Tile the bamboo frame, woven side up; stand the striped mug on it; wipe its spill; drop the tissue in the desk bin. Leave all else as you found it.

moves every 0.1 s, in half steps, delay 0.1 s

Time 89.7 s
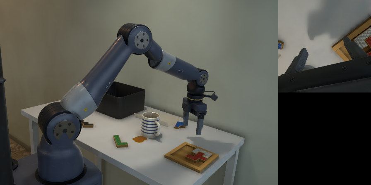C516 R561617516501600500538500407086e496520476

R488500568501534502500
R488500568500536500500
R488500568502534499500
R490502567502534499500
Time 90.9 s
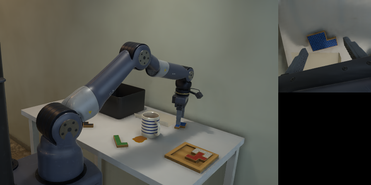C516 R555623553500600499467499406086e497537498

hold
hold
R499502498
R497506499
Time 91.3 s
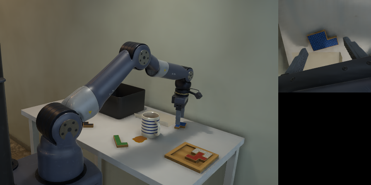C516 R555624553500600500466500406086e497537498

R496512500
R496516500500498500500
R496518500
R497516499
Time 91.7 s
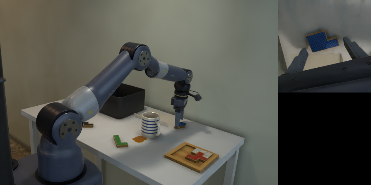C516 R554627554500600500467500406086e497538498

R499514498
R499510498
hold
hold
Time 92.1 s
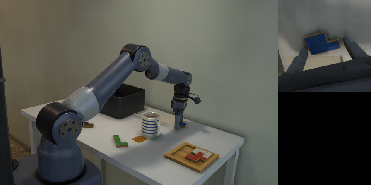C516 R554630554500600500467500406086e498539499

R499498498500500500496
hold
R499498498500500500496
hold
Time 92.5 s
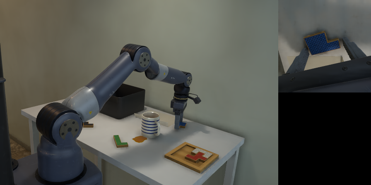C516 R554630554500600500467500406078e498539499

R499498498500500500496
hold
R499498498500500500496
hold
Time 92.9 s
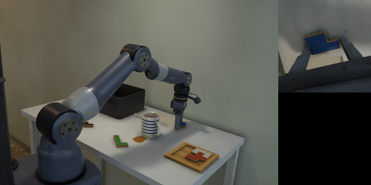C516 R554630554500600500467500406071e498539499

R499498498500500500496
hold
R499498498500500500496
hold
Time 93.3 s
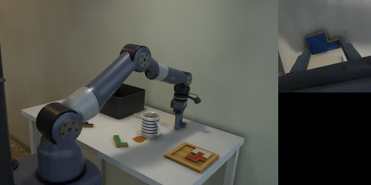C516 R554630554500600500467500406071e498539499

hold
R499486498
R498470496
R500454489502504499500
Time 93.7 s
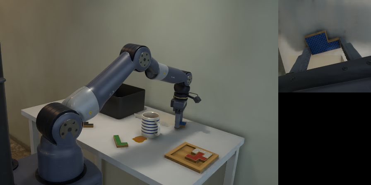C516 R554628554500600499467500406071e498539499

R500448478500506500500
R498460455500510500500
R498480434500512500500
R496492419500512500500
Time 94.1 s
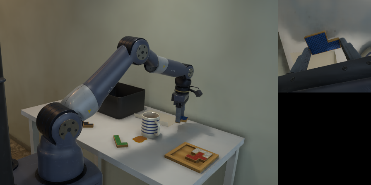C516 R554619547501600500461500408071e496532494

R495498417500510500500
R497500416500510500500
R496500419498512501500
R496498419498512501500
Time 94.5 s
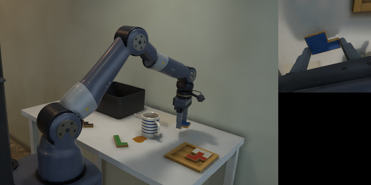C516 R553619529501600500454500411071e493522485

R499498420500512500500
R498498418500512500500
R496500419500512500500
R497500421500512500500
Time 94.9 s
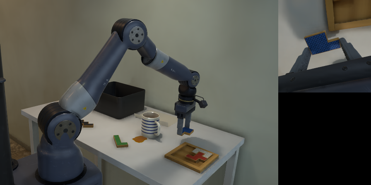C516 R553619512500600500446500416071e492516476

R497500421498512501500
R497506427498510501500
R498516438500510500500
R499522461500510500500
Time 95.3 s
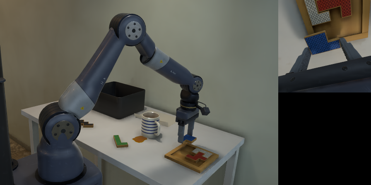C516 R552620496500600500439500421071e490512468

R497524484499508498500
R498516496
R499506498500502500500
hold
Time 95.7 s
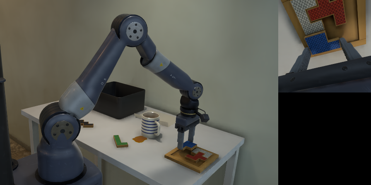C516 R552625492501600500436500424071e492512466

R498498501
R498498501
R498500501
R498502501
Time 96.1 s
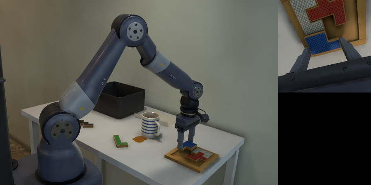C516 R552625492500600500435500424071e492512466

hold
R498502501
hold
hold
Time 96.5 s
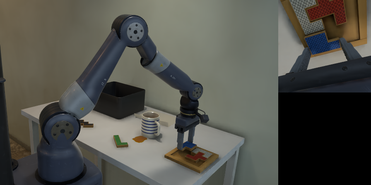C516 R552625493500600500435500424071e492513466

hold
R498498501
R498500501
hold
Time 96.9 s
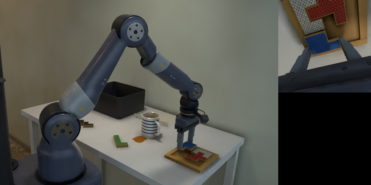C516 R552625493500600500435500424071e492513466

R500502500
hold
hold
R497500499
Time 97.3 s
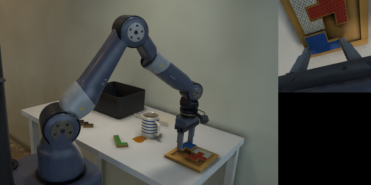C516 R552626493500600500435500424071e493513467

R497502499
R499502498
hold
hold
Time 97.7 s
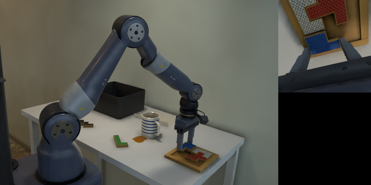C516 R552626493500600500435500424071e493513467

hold
R499500498
hold
R499500498
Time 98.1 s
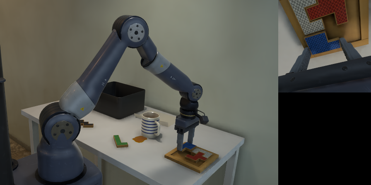C516 R552627493500600500435500424071e493513467

R501500497
hold
hold
hold
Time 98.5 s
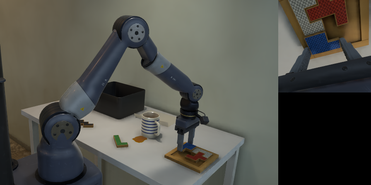C516 R552627493500600500435500424071e493513467

hold
R499500498
R499502498
hold
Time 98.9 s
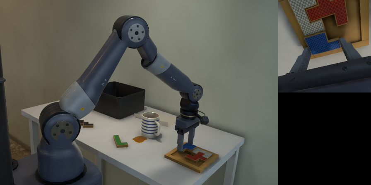C516 R552627493500600500435500424071e493513467

R498502501
R498504501
hold
hold
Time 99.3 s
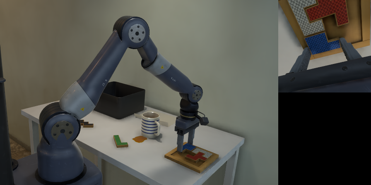C516 R552628493500600500435500424071e493514467

hold
R499498498500500500514
R499498498500500500511
hold
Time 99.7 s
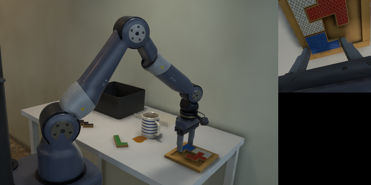C516 R552628493500600500435500424078e493514467

hold
hold
hold
R500484500
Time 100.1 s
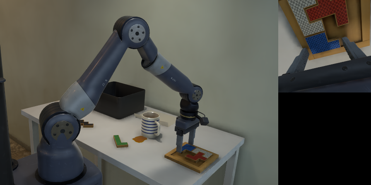C516 R552628493500600500435500424082e493514467

R497468499500498500500
R488450498500492500500
R476442495500484500529
R456446488500478500500
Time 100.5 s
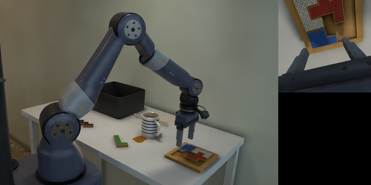C516 R551620493500600500438500421082e490511466

R434458482500476500500
R422474479500474500500
R417484479500474500500
R413490480500474500500
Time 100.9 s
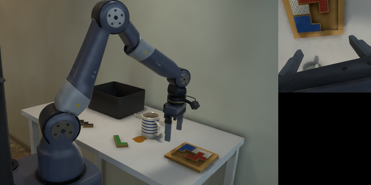C516 R536612489501600500454500411110e477503461

R415492484500474500500
R414496493501472502500
R415500504499474503500
R418504517498474501500
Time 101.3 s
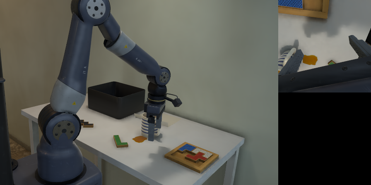C516 R518611487501600500473500404110e464497456

R421510529500474500500
R422514537501474502500
R424514541501474502500
R425514543501474502500
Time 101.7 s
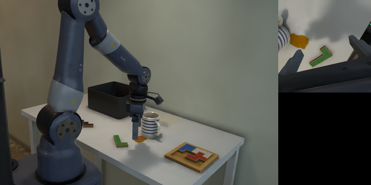C516 R501613494501600500492500400110e455495455

R427516542501472502500
R438524537501474502500
R448532531501474502500
R470534521500478500500
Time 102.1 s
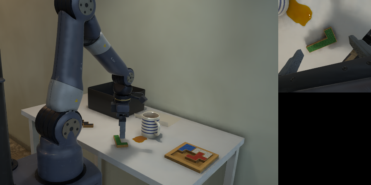C516 R486618503501600500513500401110e452495458

R488532512500482500500
R495520504
R500506500
R502498499503500501500
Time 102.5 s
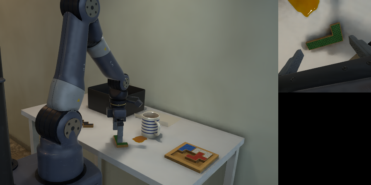C516 R483624505501600499523499403110e455497464

hold
R499500498500500500500
hold
hold
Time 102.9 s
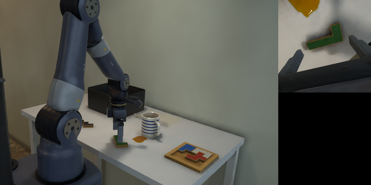C516 R483623505501600500523500403110e455497464

hold
hold
R502500499
hold
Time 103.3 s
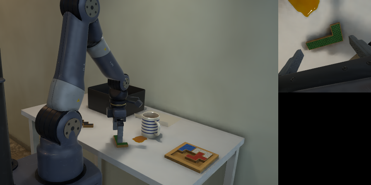C516 R483623505501600500523500403110e455497464

hold
R502498499
hold
hold
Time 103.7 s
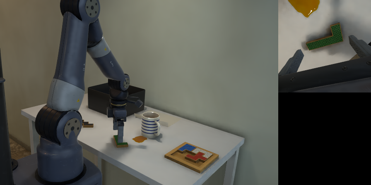C516 R483623505500600500523500403110e455497464

R502504499
R502508499
R502512499
R502516499
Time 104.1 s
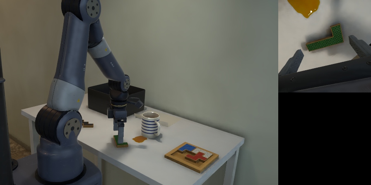C516 R483625505500600500523500403110e455497464

R502518499
R501518497
R499514498500498500500
R499510498
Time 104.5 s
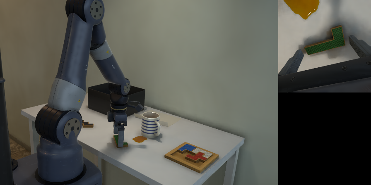C516 R484629505500600500523500403110e458498468

hold
hold
R502500499500500500496
hold
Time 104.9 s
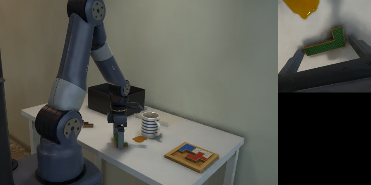C516 R484629505500600500524500403110e458499469

R499498498500500500496
R499498498
R499500498502500499496
hold
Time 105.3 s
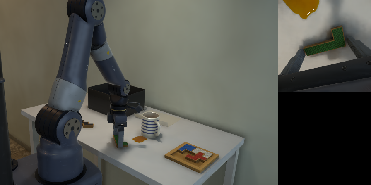C516 R484629505501600500524500403098e458499469

R500498500501500502496
R502498499
R502500499500500500496
hold
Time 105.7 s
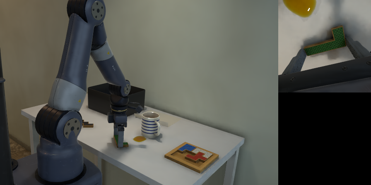C516 R484629505500600500524500403095e458499469

hold
hold
R499486498
R501470497
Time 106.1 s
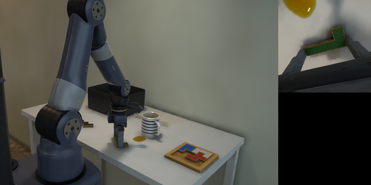C516 R484629505500600500524500403095e458499469

R506454493500496500500
R515446485500492500500
R531454470500488500500
R546470454500484500500
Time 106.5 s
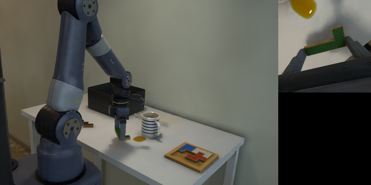C516 R486619503500600501528501404095e454496461

R555486446498484501500
R558494443497484499500
R560500442499484498500
R562500446499484498500
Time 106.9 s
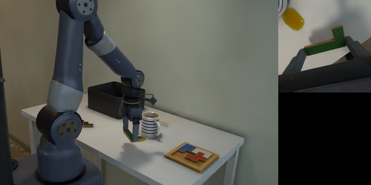C516 R498616492500600501540501408095e454495455

R564500447499484498500
R566500450499484498500
R567502458497484499500
R573504467497484499500
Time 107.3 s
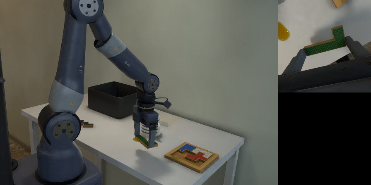C516 R511616481500600501550501414095e459496453

R580504473500484500500
R580504479500484500500
R578506480499484498500
R576506481499486498500
